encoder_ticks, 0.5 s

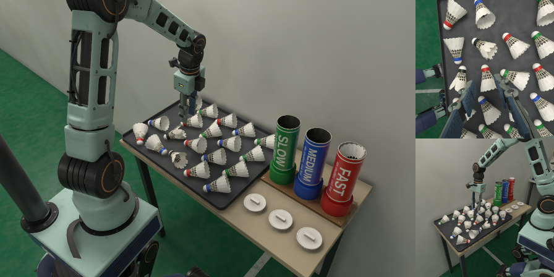R joints -13 22 -9 110 17 49 81, 476 90 169, -1 16 -99, 100 5 0, 40. Torso joints 280. Camera -214 -517 845, 60 46 -66, 56 -82 -6
1899,2303,1946,3300,2242,2602,2965,40,280

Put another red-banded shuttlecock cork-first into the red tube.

1923,2408,1991,3327,2323,2475,2901,40,280
